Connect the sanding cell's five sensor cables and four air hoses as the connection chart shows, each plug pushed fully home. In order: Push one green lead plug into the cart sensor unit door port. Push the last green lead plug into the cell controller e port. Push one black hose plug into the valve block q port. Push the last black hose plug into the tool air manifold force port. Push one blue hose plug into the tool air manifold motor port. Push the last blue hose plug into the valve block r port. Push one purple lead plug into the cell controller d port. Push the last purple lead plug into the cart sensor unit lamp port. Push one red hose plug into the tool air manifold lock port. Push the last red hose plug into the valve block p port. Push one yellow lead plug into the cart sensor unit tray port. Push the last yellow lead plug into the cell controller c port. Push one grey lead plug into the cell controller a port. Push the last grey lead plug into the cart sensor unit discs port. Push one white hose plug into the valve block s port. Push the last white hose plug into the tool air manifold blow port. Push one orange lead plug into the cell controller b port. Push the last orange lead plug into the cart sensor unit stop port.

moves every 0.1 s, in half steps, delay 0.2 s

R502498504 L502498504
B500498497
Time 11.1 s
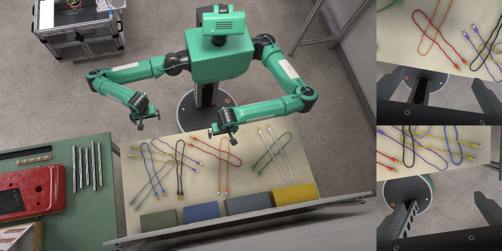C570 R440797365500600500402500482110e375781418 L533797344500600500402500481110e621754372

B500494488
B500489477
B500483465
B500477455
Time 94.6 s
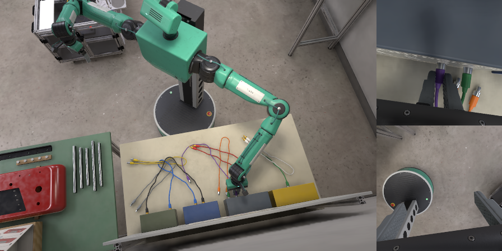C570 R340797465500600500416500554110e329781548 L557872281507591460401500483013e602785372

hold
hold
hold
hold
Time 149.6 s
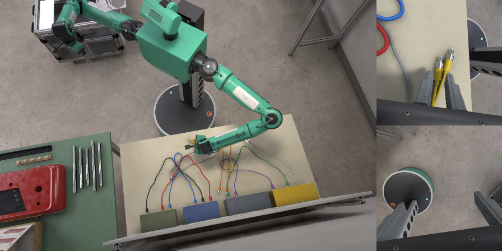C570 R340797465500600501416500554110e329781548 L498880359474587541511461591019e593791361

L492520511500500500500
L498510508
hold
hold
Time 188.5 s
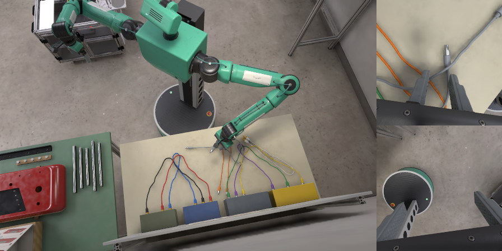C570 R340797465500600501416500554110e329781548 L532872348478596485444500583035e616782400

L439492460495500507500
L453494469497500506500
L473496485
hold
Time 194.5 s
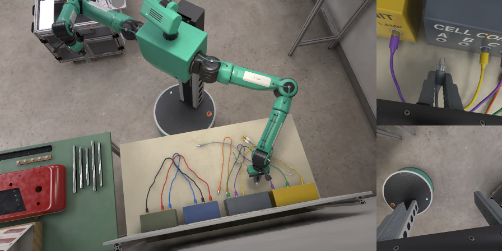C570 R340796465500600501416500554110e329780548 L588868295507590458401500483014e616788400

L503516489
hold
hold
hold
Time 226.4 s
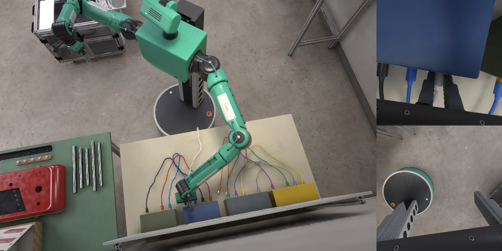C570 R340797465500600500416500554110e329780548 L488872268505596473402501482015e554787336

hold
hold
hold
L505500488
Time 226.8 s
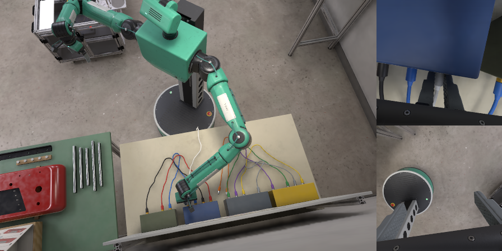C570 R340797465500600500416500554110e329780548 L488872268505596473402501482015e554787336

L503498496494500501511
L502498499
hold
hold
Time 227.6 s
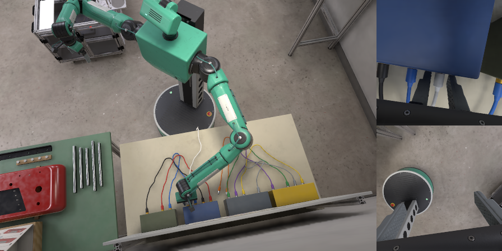C570 R340796465500600501416500554110e330779549 L488872268505595471402500482026e556786336

L499450553500512500503
L502460565500532500500e547482520
L505474571500552500504e553484530
L506486570500560500500
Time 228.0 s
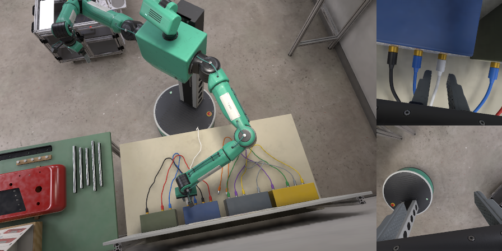C570 R340797465500600501416500554110e330779549 L488863276503595470401500489029e564783340

L510492568500562500500
L512494567500562500500
L512494567500562500504
L513496566500562500500
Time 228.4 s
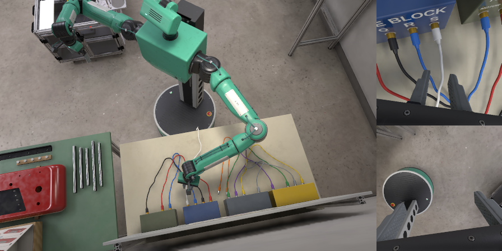C570 R340797465500600501416500554110e329780549 L489860291489595472406500534030e577782347

L514498567500562500500
L514498567500560500500
L516500566500560500504
L516500566500562500500
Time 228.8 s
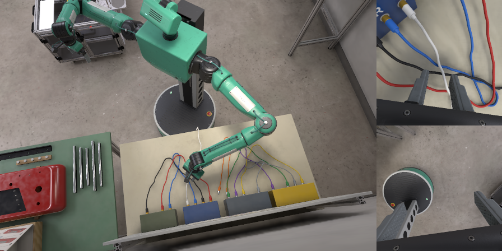C570 R340797465500600501416500554110e329780549 L492860306477595479432500573034e587783355

L515498565500562500500
L513498566500562500500
L513500566500562500504
L516500566500562500500
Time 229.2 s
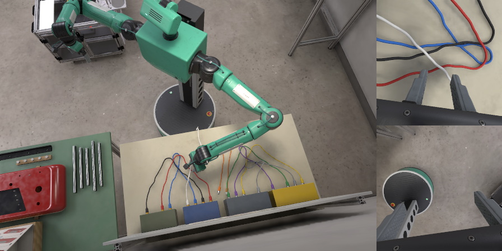C570 R340797465500600501416500554110e329780548 L496860320470595492473500596038e594784362

L516498566502562499500
L516498566502562499500
L516500566500562500504
L513502566500560500500
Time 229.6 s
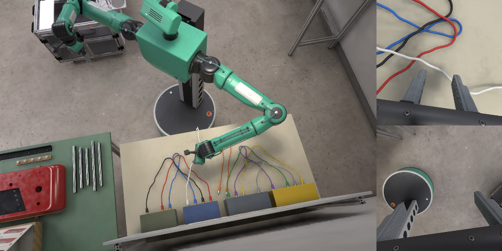C570 R340797465500600501416500554110e329780548 L499860335470595507520499598042e598784367

L513504566500560500500
L513510566500562500500
L515514565500562500504
L514520563502562499500
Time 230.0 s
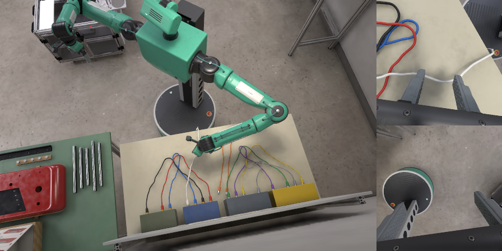C570 R340797465500600501416500554110e329780548 L502860349476595519562500578046e600784368

Re498504496 L511524562502560499500e485498481
L509532561500556500500
L508536560500550500500
L507542551502530499500
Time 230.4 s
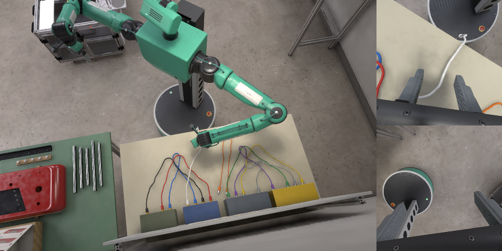C570 R340797465500600501416500554110e329780548 L505866363488595529591499542050e597784365

L502544533500510500500
L499552528
L498556529
L499550523500500500500
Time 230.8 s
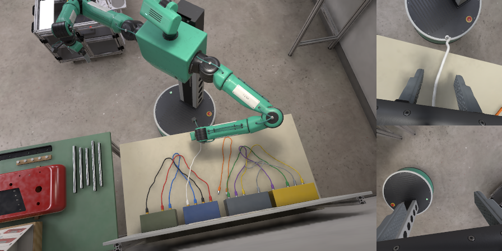C570 R340797465500600501416500554110e329780548 L505875372494595531597499523050e593787361

L499536514
L499520507
L500508504498500501460
L501502502498500501460
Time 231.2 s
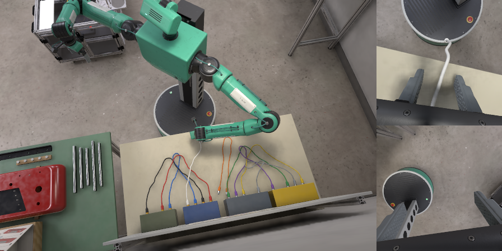C570 R340797465500600501416500554110e329780548 L505885376494595531597499523050e590789358

L501500502500500500460
L501500502500500500475
hold
hold
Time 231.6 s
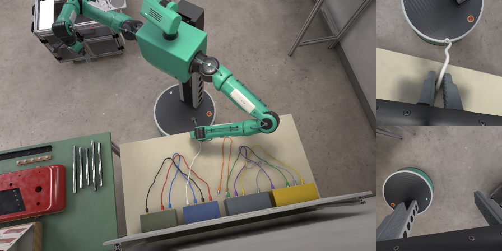C570 R340797465500600501416500554110e329780548 L505886377494595531597499523005e590789358

hold
hold
hold
L498474496498500501500
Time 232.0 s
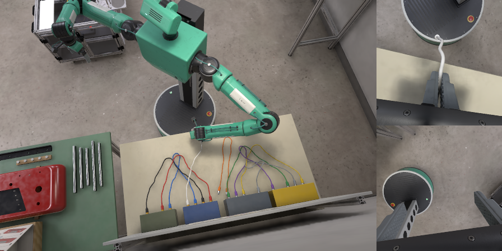C570 R340797465500600501416500554110e329780548 L505886377494595530597499523005e590789358

L492446490e512484509
L491424487498498501500e516476512
L489412488500494500500
L491418489503482501500
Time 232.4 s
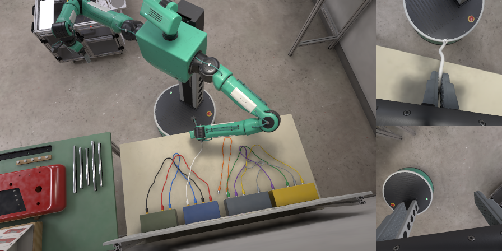C570 R340797465500600501416500554110e329780548 L504878375493595529597500523005e593786360

L492432490503470501500
L495442491503464501500
L493446492503464501500
L492448490503464501500
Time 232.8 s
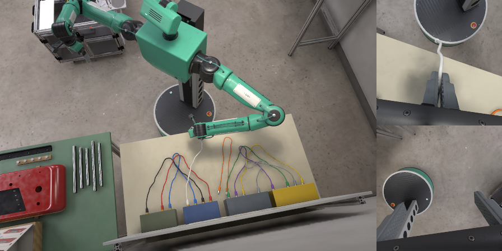C570 R340797465500600501416500554110e329781548 L501862372488595529592500539005e598784366

L490448490501462502500
L488450491502462504500
L484450491502464504500
L479452487501464502500
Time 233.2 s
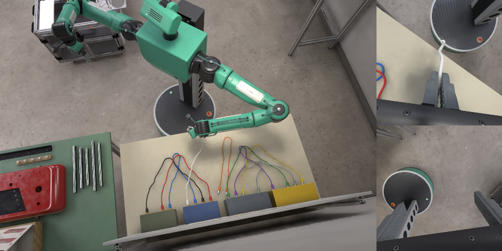C570 R340797465500600501416500554110e329781548 L499850370479595525577500564005e602783371

L476456486503464501500
L471458484504464503500
L468460483502464504500
L464466484499464503500
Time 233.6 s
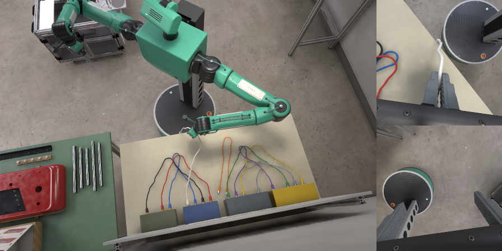C570 R340797465500600501416500554110e329781548 L494840366472594519556500583005e601782370

L461470483499464503500
L458474482502462504500
L455476481502462504500
L454480479499464503500e463482461
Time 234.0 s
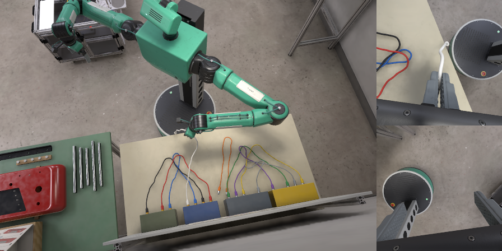C570 R340797465500600501416500554110e329781548 L486833362466593511531500595005e596781364

L454484479499464503500e460480460
L454486482499462503500e457482460
L454486482499462503500e450482459
L447484479500464504500e447478458
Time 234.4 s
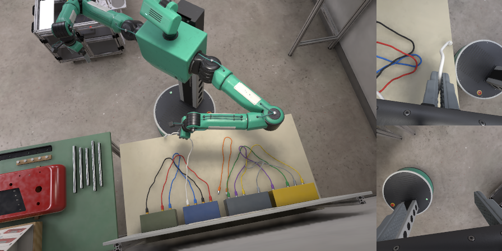C570 R340797465500600501416500554110e329780549 L475829357463593501503500600005e587777355

L444484476500468504500
L445484478501480502500
L455486481500492500500
L492504493
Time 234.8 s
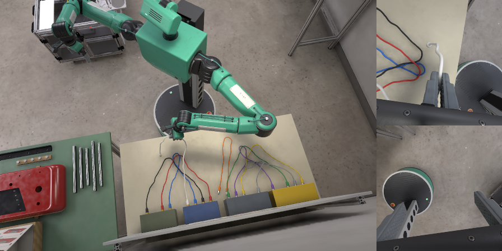C570 R340797465500600501416500554110e329780548 L463827352462592491478500598005e575772346

L531524503499500503500
L560538510
L572546515499500503500
L569552514497500504500
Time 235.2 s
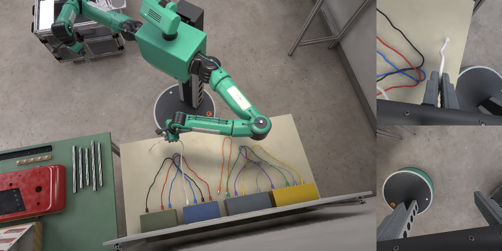C570 R340797465500600501416500554110e329780549 L463829351461592490476500597005e579775349

L566556512
L561558512499500503500
L557562512
L551564510499500503500
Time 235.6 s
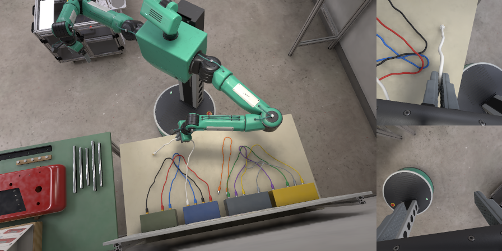C570 R340797465500600501416500554110e329780548 L478841353459591490476500597005e595782362

L546568509499500503500
L541570507499498503500
L533572507499498503500
L529572507499500503500
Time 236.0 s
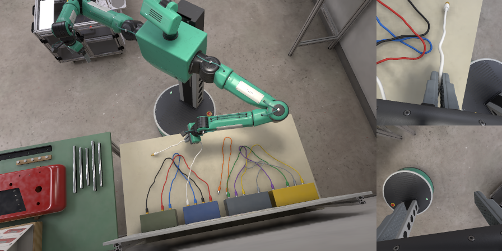C570 R340797465500600501416500554110e329781548 L489856355457589489476500597005e602784372

L526572506497500504500
L528574505497500504500
L526572506499500503500
L521560505501500502500
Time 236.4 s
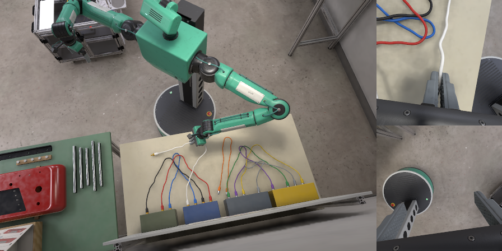C570 R340797465500600501416500554110e329781548 L495873356454588488476501597005e603785373

L516546505
L509524504
L504506503
hold
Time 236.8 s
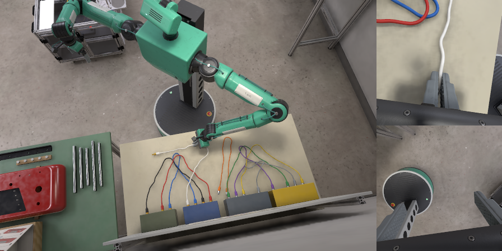C570 R340797465500600501416500554110e329781548 L499885357453588489476500597005e602786371

hold
L501498502500500500519
hold
hold
hold
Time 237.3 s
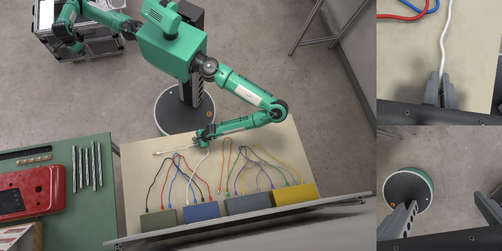C570 R340797465500600501416500554110e329781548 L499886357453588489476500597022e602786371

L500496500
L490482499
L477466496
L458456491499502498500
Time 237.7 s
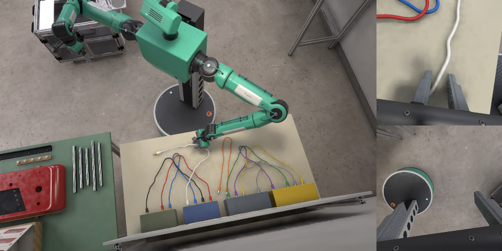C570 R340797465500600501416500554110e329781548 L499885357454588489476500597024e602786371

L438454486501502497503
L417468482503502496500e431508421
L402482479500504496505e408506404
L396490477500504496500e393506406
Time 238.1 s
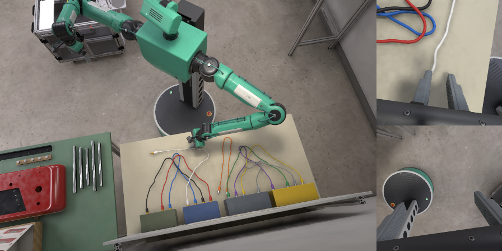C570 R340797465500600501416500554110e329781548 L487876355455588489477500597024e593788361

L395494480503502496508
L397492479501502497500
L400492480501504497500
L413492484501502497500
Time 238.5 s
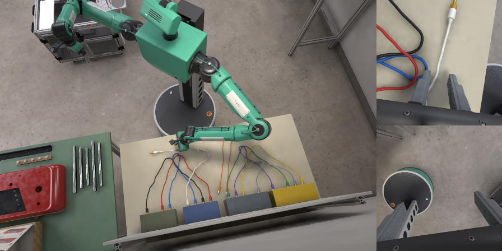C570 R340797465500600501416500554110e329780548 L464875349458590491479500598032e570789343

L433496487499502498500
L466496492
L493498499
Le496492497
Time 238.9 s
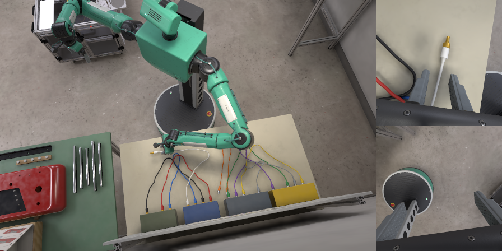C570 R340797465500600501416500554110e329780548 L447874346459591492482500598032e554790336

hold
hold
L488512502500502500494
L474526503500504500492
